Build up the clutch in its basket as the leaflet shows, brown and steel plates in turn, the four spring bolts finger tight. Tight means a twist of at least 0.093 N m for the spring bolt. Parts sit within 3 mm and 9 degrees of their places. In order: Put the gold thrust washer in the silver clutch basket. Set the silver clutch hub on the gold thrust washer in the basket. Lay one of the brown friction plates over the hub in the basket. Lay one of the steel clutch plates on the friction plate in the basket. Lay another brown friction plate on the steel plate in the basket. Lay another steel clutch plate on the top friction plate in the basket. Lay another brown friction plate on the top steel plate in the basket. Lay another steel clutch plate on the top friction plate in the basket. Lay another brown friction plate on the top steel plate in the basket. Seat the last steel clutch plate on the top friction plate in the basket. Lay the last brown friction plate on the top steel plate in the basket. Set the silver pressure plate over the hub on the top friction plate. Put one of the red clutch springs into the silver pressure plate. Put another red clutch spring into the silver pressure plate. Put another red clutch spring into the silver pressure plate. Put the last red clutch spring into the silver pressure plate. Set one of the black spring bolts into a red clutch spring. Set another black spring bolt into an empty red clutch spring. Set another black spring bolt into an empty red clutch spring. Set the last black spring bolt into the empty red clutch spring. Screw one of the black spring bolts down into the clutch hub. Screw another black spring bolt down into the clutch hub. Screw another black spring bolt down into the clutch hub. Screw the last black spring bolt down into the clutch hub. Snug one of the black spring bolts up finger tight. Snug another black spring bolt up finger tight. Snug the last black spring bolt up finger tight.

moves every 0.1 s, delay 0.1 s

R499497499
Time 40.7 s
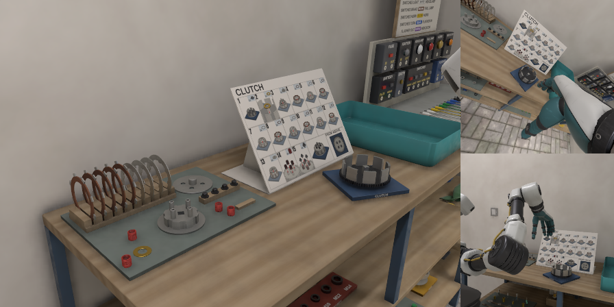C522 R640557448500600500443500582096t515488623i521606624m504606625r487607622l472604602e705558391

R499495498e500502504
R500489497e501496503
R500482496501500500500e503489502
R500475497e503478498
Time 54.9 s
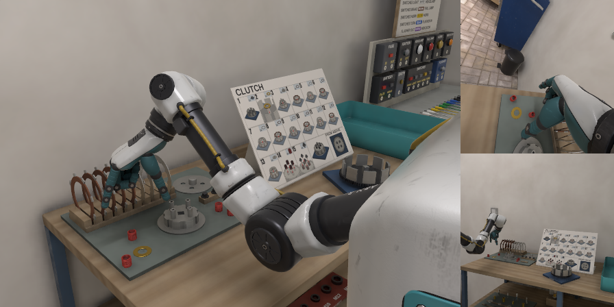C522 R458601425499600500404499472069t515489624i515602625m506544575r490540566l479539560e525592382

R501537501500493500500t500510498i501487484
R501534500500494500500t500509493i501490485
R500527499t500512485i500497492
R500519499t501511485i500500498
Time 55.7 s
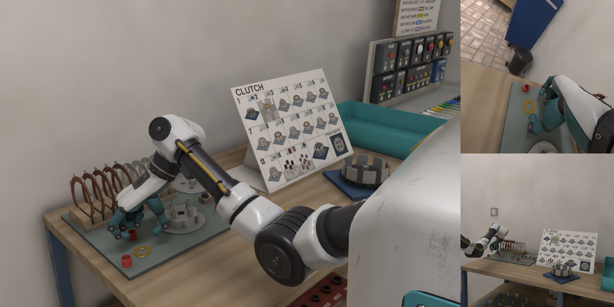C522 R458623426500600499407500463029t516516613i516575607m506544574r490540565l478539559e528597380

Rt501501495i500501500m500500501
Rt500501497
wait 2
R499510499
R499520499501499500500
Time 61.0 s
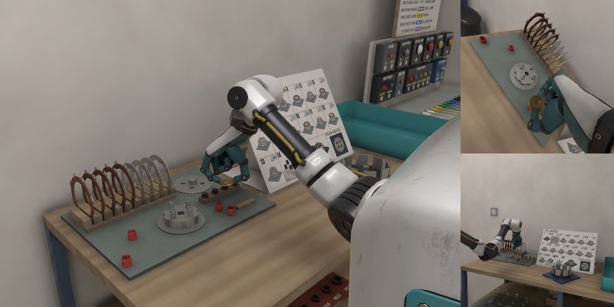C522 R506608459515598489412519544019t517523607i517570608m506544565r490542557l478541552e562592398

R560498536502533495500
R561498535502532495500
R562496534503532496500
R562497533504532496500
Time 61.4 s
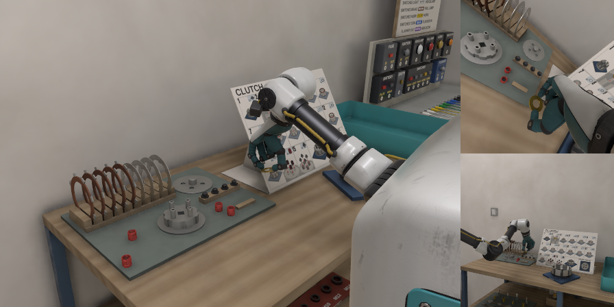C522 R530607474516597483443523579019t517523607i517570608m506544565r490542557l478541552e578586402

R564497533505533497500
R564498532505532498500
R566498532506532499500
R565500530508532500500
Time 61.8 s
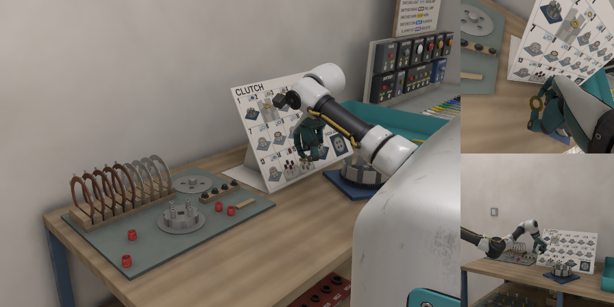C522 R556607488511598482485519597019t517523607i517570608m506544565r490542557l478541552e588579404

R565501528509532501500
R563503525510531502500
R560505522511529502500
R549509517510523502500
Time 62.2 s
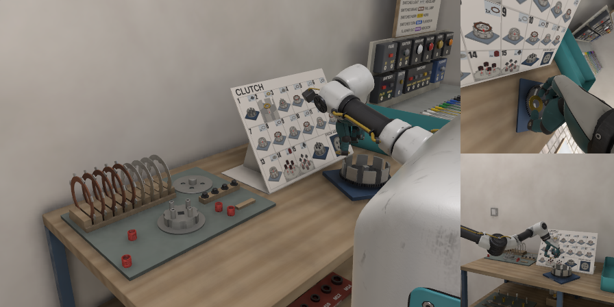C522 R582608500503599490528509596019t517523607i517570608m506544565r490542557l478541552e594574404

R534513510507515501500
R517516504504508500500
R505516500
R499510498
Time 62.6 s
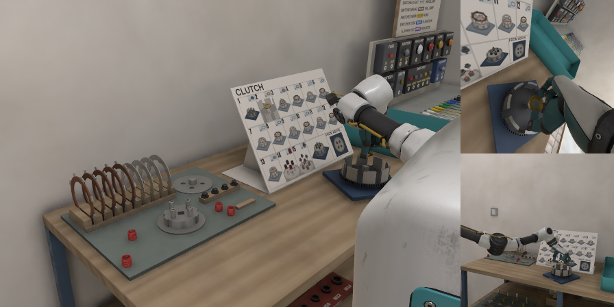C522 R597613507500600499550501586019t517523607i517570608m506544565r490542557l478541552e594574404

hold
hold
hold
hold
hold
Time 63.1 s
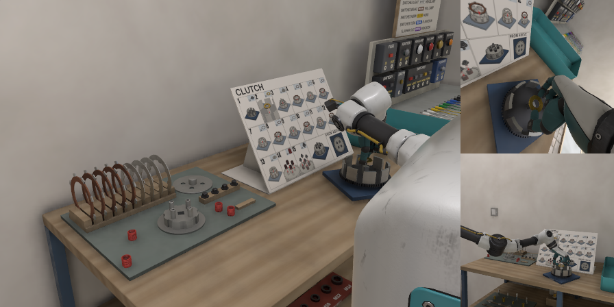C522 R597616507500600500551500586019t517523607i517570608m506544565r490542557l478541552e593575404

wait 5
R500497496
hold
hold
hold
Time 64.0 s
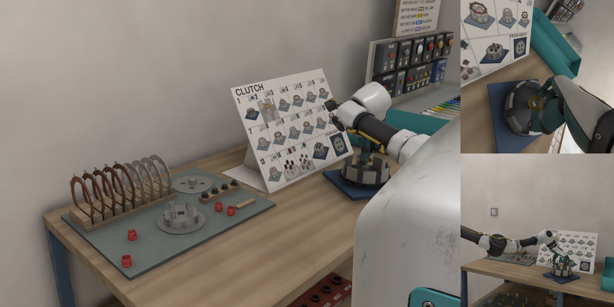C522 R597616506500600500551500586019t517523607i517570608m506544565r490542557l478541552e594575404

R503505498500500501500
R505510499501500502500
R504509499
hold
hold
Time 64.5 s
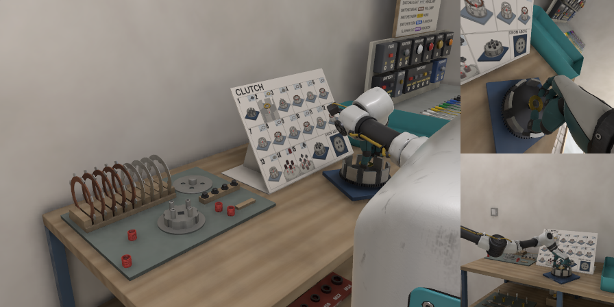C522 R598620507499600500551501586019t517523607i517570608m506544565r490542557l478541552e594576403

hold
R500499497
R500501497
R500503497
R500504498
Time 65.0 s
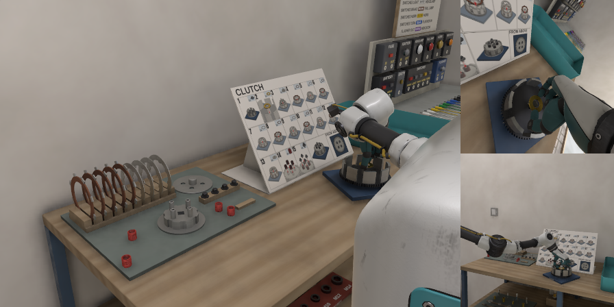C522 R598620507499600500551500586019t517523607i517570608m506544565r490542557l478541552e594576403

R500504498
R500504497
R500503497
R500504497
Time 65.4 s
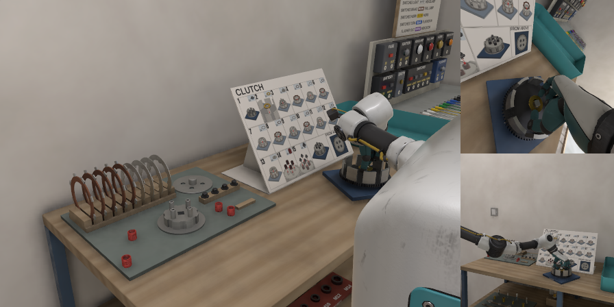C522 R598623507499600500551501586019t517523607i517570608m506544565r490542557l478541552e593577403

R500502498
R500500497
R500498497t499503498
hold
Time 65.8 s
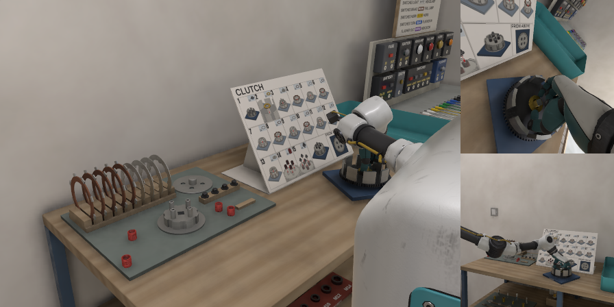C522 R598625507499600500550500586019t517523607i517570608m506544565r490542557l478541552e592578403

hold
Rt499501499i500497499
Rt501500500i500499500
Rt500497501i500502500
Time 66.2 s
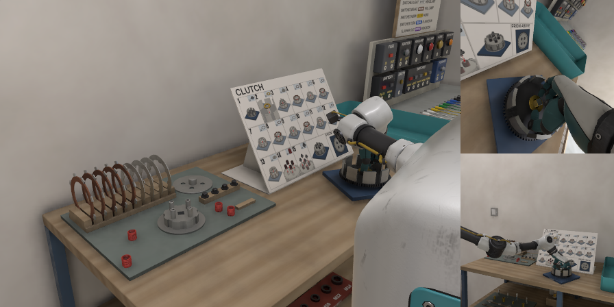C522 R598625507499600500551500586019t516523606i517570608m506544565r490542557l478541552e592578403

Rt500495501i500504500
Rt499496500i499505500m500500502r500499502l500500501
Rm500499505r500499504l500499504
Rm500499505r500499504
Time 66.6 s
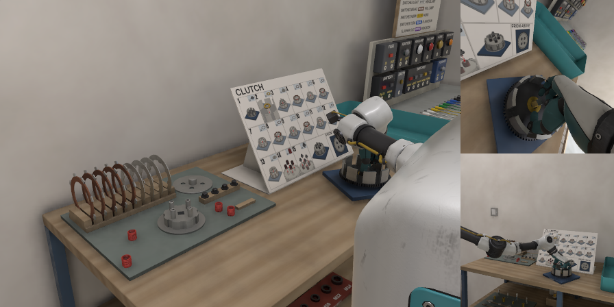C522 R598625507499600500551500586025t517519607i517574608m506544565r490542558l478541552e592578403

Rr500500502l501499502
Rr500500502l501500501
hold
Rl500500501
hold
Rt500498500
R500496497
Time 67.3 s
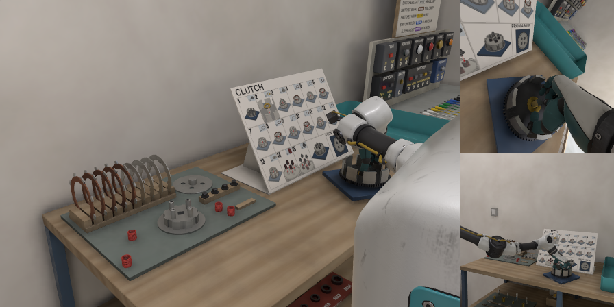C522 R598625507499600500551500586025t516519606i516575608m506543570r490541563l478540557e592578403

R500485497
R501473497
R501464498
R501462497m500500502r500500501l501500501
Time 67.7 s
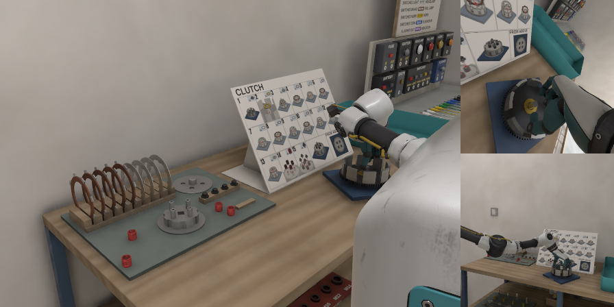C522 R598618507499600500551500586026t516518606i516575608m506543570r490541563l478540557e594576403

R501466498t500501500m500500503r500500502
R501472497m500500503l500500502
R500483497r500500502
hold
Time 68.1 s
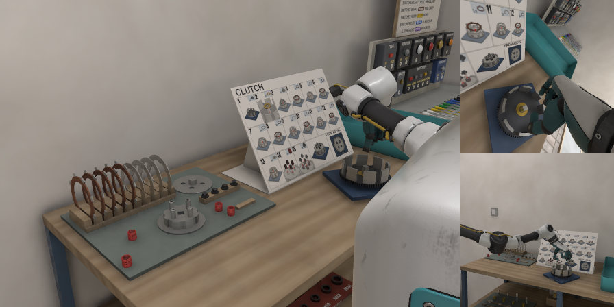C522 R598606507499600501551500586026t516519606i516575608m506543573r490541565l478540558e596571405

Rm500501501
Ri500500499l501499501
Rm500500501
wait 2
Rt500500501i500501502
Rt501495508i499507510
Rt502486516i498518517
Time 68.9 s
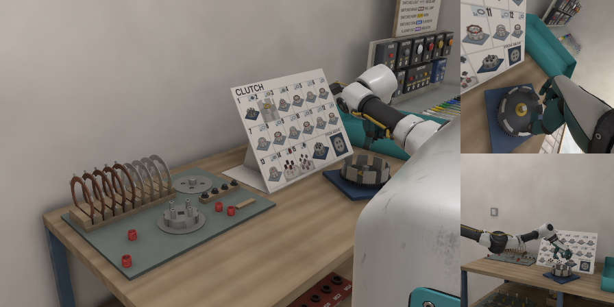C522 R598606507499600500551500586026t516519607i516576609m506543575r490541566l479539560e597570405

Rt498475515i499523513
Rt498475508i500517506
Rt499485501i501508501
Rt500493499i501505499
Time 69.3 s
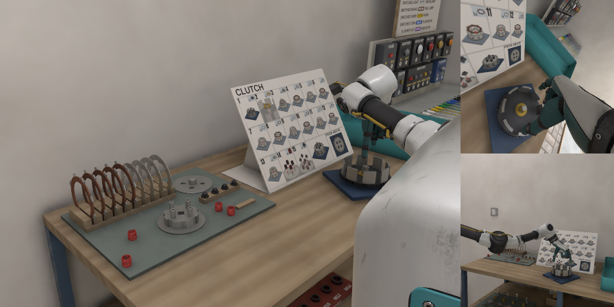C522 R598606507499600500551500586066t516491624i515602625m506543575r490541566l479539560e597571405

Rt499498499
hold
R493498495499499499500t500504501i500498500
R479498491498497498500t500509503i500493502m500500498r500500499l500501498
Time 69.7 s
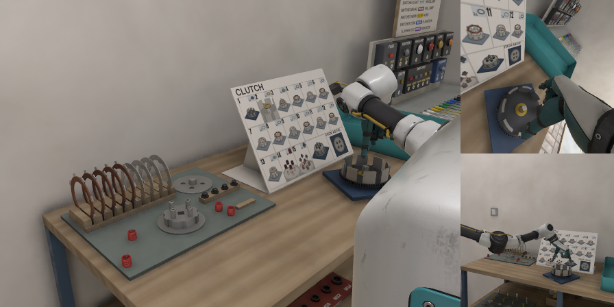C522 R598606507499600500551500586070t515488623i515603625m506543575r490541566l479539560e597571405

R461498484496494497500t500505502i500499501m500500499r500499500l500501500
R446498477495492497500t500506502i500498501m500500498r500500499l500500499
R437498472495491496500t500505501i500497500m500500497r500500497l500500497
R434498471496490497500t500499500i499500500m500500501r500500501l500500501
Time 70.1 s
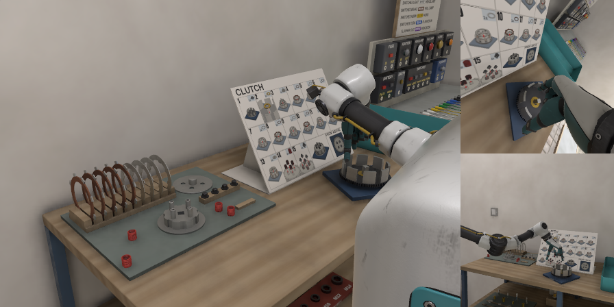C522 R581606501503600495543503590059t515496625i515597626m506543573r490540565l479539559e593575404

R432498470497489498500t500502500i500497500m500500501r500501500l501500500
R432498470498489498500t500496499i500501499m500500502r500500502l500500502
R433498470499489499500t500502500i500496500m500500499r500500499l500500499
R434498470500489501500t500497499i500505499m500500501r500500501l500500501
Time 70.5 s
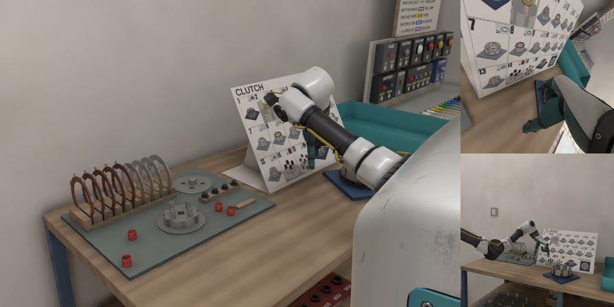C522 R554606489508599492529505595058t515496625i515595626m506543573r490540565l479539559e581585402

R435499469500488502500r500500501
R435499469500488502500
R434499469501488502500
R434499469501488503500
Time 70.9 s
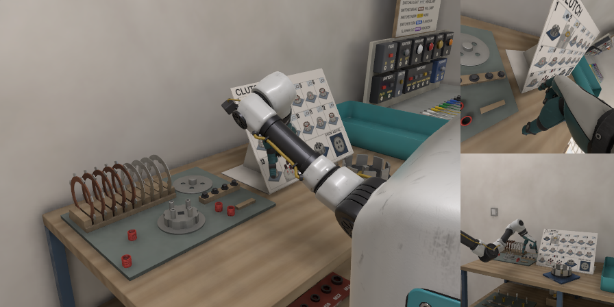C522 R527606478507600494513505599062t515494625i515599625m506543574r490540566l478539559e563593397

R434499469501487503500
R434499470501487503500
R434500471502487503500
R435500472502488504500
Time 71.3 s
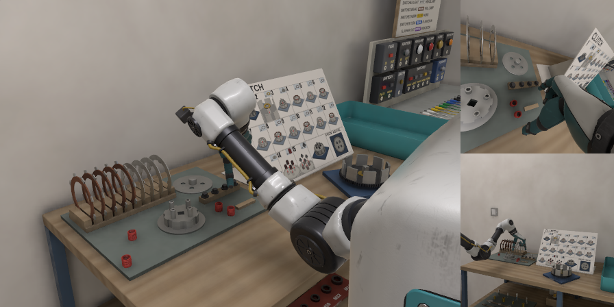C522 R503606467504600497497504600062t515494625i515599625m506543574r490540566l478539560e543597389

R441502475502489504500
R451506478501490503500
R468511485501493501500
R485515492
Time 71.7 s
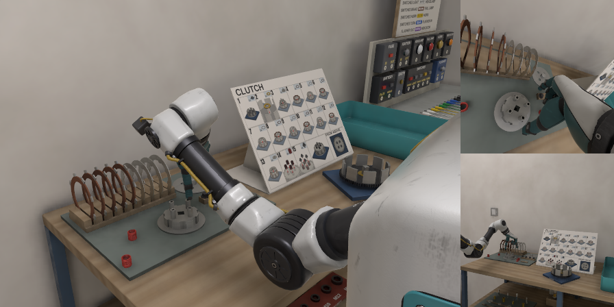C522 R477609457500600499480501598062t515494625i515599625m506543574r490540566l478539560e528597379

R497514497
R500507498500500501500
hold
hold
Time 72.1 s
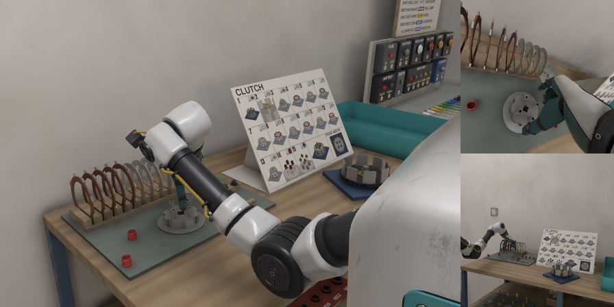C522 R475614456500600500479500598062t515494625i515599625m506543574r490540566l478539560e527599376

hold
hold
hold
R501498499
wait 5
R500499500
hold
hold
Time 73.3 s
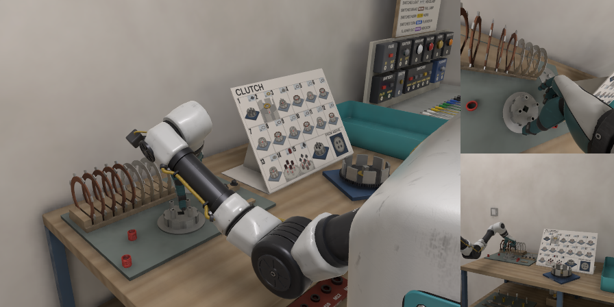C522 R475614456500600500479500598062t515494625i515599625m506543574r490540566l478539560e527599376

hold
R500506497
R500514496501501500500
R500520496
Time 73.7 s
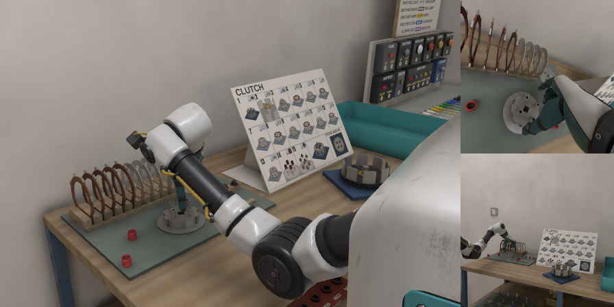C522 R475614456500600500479500598062t515494625i515599625m506543574r490540566l478539560e527599376

R500518498
R501516499
R501513499
R501508499
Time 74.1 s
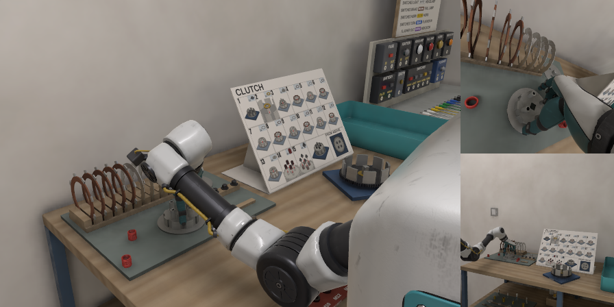C522 R475623456500600500480500598062t515494625i515599625m506543574r490540566l478539560e529602374

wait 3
Rt500505500i500495500
hold
Ri500496500
Rt500504500i500496500
Rt500504500i500495500
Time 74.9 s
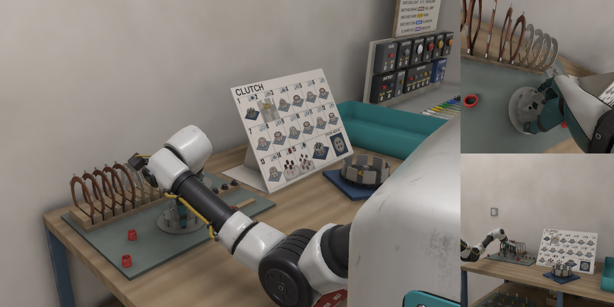C522 R475625456500600500480500598054t515499625i515594626m506543574r490540566l478539560e529603374

Rt500504500
Rt500499500i500496500
Ri500495500
Rt499500500i499500500
R500498498t500516500i501486500m500500499r500500499l500500499
Rt501533498i502471497m500500497r500500497l501500497
Rt503543493i504460491
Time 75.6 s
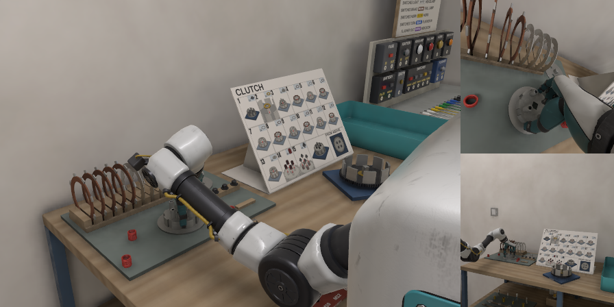C522 R475625456500600500480500598048t515502625i515587626m506543573r490540565l478539559e529603374

Rt503541494i504460491m500500497r500500497l501501497
R500496499t503542493i504459490m500500497r500500497l501500498
R500487499m500500497l500500498
R503476500m500500497r500500497l500500498
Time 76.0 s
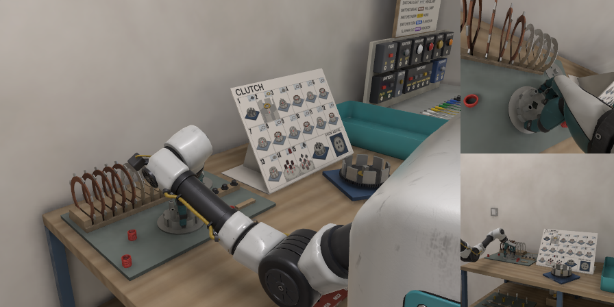C522 R475625456500600500480500598046t515504625i515586626m506543569r490540561l479540555e529603373

R516468504500503499500
R533468509498506498500m500500497r500501497l500501498
R548474515497508496500
R557480518497510495500m500500497r500501498l500501498
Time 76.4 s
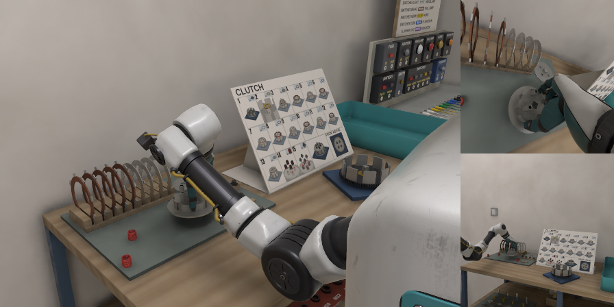C522 R484614458502600499485502599046t516504625i515586626m506544566r490541558l479540553e531601377

R562486518497511495500
R563487518496511495500
R562487519496510495500m500501499r499501499l500501499
R563488520497511495500
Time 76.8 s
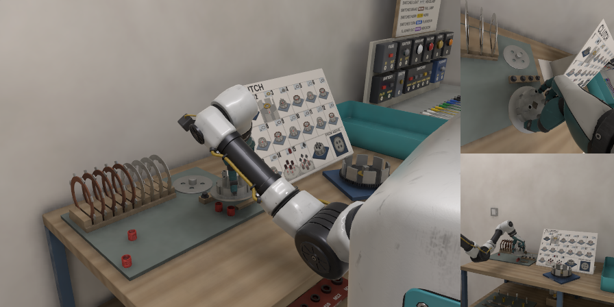C522 R509609466508599493500507600046t516504625i515586626m506544564r490541557l478541551e545599388

R562489521498511495500
R560488522498511495500
R561488524499511496500
R560489526500511497500
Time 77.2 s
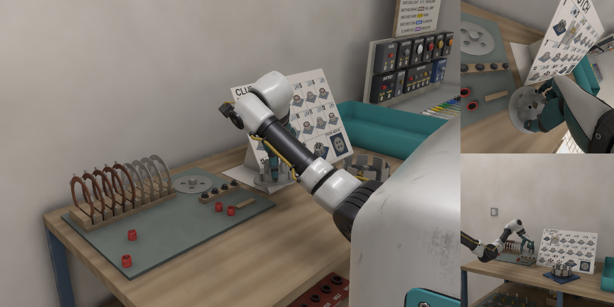C522 R534606475513598488516510598047t516504625i515586626m506544563r490542556l478542551e562594397

R561491528501511498500
R559492529502511500500
R559493529503511501500
R559494530504511502500
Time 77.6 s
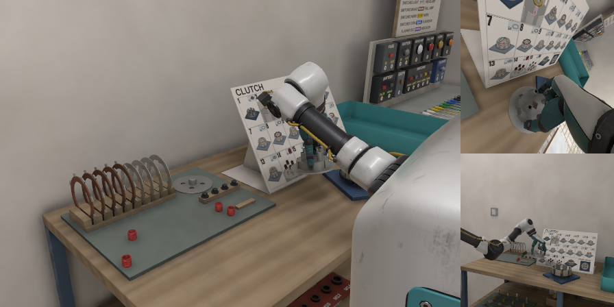C522 R558604487512598487531509595047t516504625i515586626m506544563r490542556l478542551e578585402

R559495530505510503500
R559496529507510505500
R558496526508509505500
R555498522508509505500
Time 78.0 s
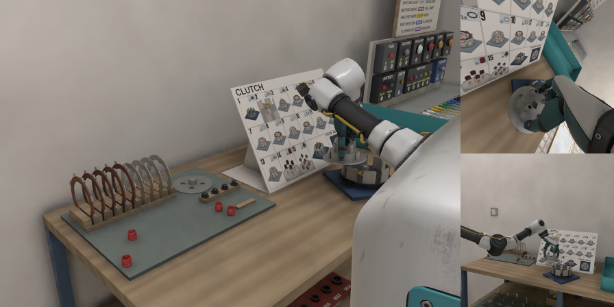C522 R582603500505600492544505590046t516504625i515586626m506544563r490542556l478542551e589576405

R541503515507506504500
R528509509505504503500t501542493m500501500r500501499
R514512503503502501500
R504512499
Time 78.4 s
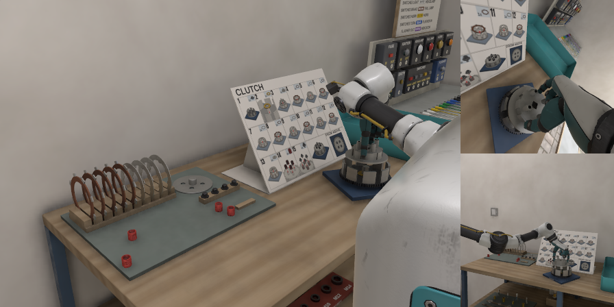C522 R598606507499600500551501586047t515504625i515586626m506545563r490542556l478542551e596571405

R500507497
hold
hold
hold
R500497497
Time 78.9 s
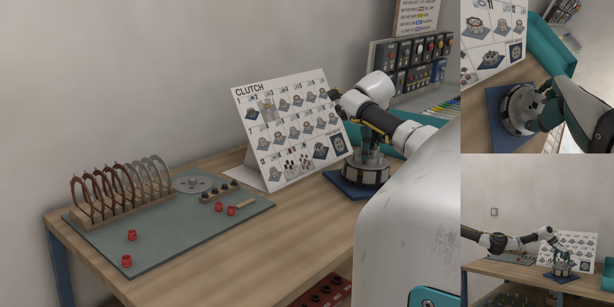C522 R598609507500600500551500586047t514504625i515586626m506545563r490543556l478542551e597572404

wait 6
R500496496
hold
R501496496
hold
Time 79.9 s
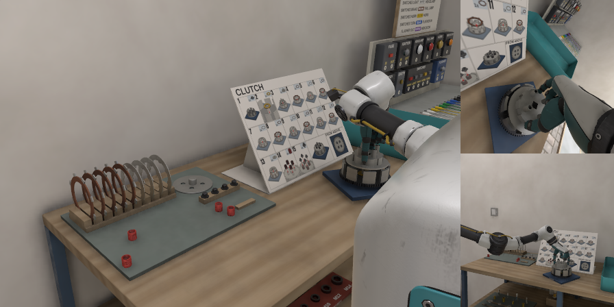C522 R598609507500600500551500586047t514504625i515586626m506545563r490543556l478542551e597572404

hold
hold
R500496499
R501496501501501501500
Rt504542493
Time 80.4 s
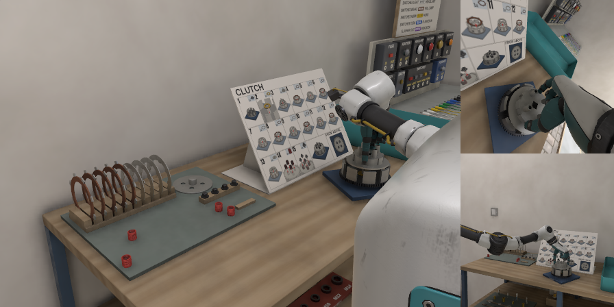C522 R598609507500600500551500586047t514504625i515586626m506545563r490543556l478542551e597572404

hold
hold
hold
hold
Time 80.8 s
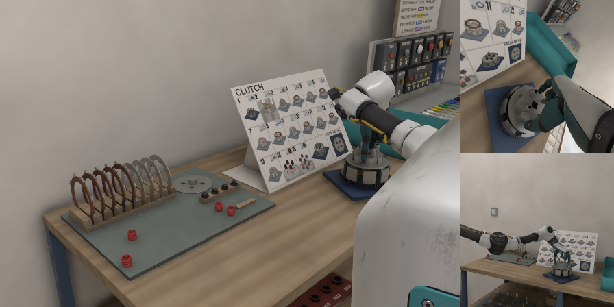C522 R598609507499600501552500586047t515504625i515586626m506545563r490543556l478542551e595572404

R500497498
R500500498
R500502498
R500503497
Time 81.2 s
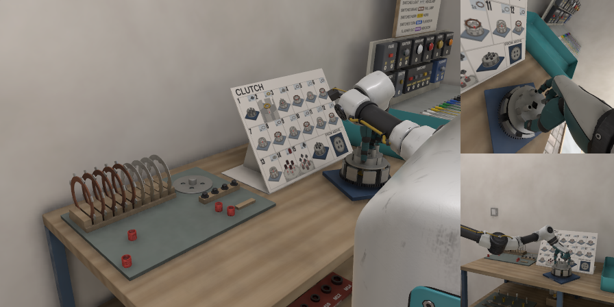C522 R598610508499600501552500586047t515504625i515586626m506545563r490543556l478542551e595572405

R500503497
R500503497
R500503497
R500502497
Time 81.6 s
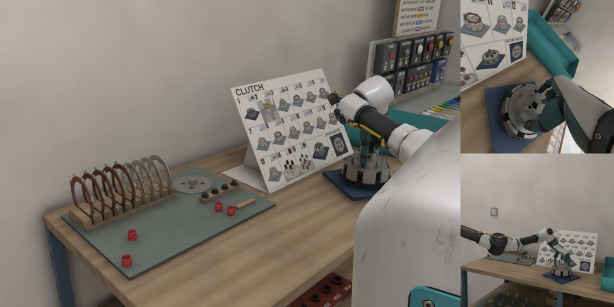C522 R598613508499600501552500586047t515504625i515586626m506545563r490543556l478542551e594573404

R500503497
R500503497
R500504497
R500496498
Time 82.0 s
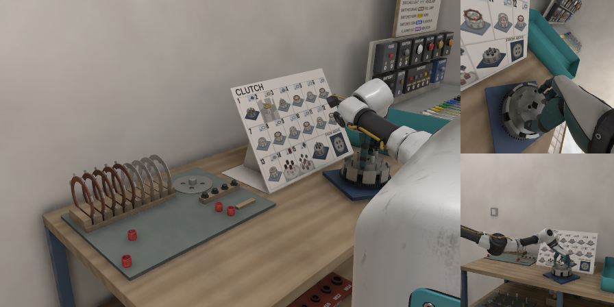C522 R598614508499600501552499586047t515504625i515586625m506545563r490543556l478542551e593574404

R500496498
hold
hold
hold
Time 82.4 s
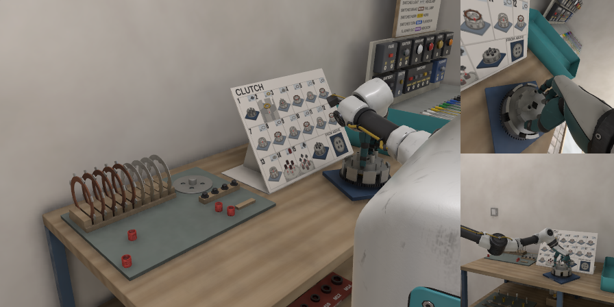C522 R598614508499600501552500586047t515504625i515586625m506545563r490543556l478542551e593574405

hold
R500498497
hold
R501499497
hold
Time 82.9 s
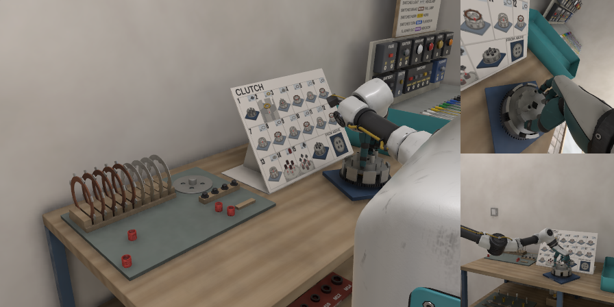C522 R598614508499600501552500586047t515504625i515586625m506545563r490543556l478542551e593574404

hold
R500500498
R500499498
R501498497
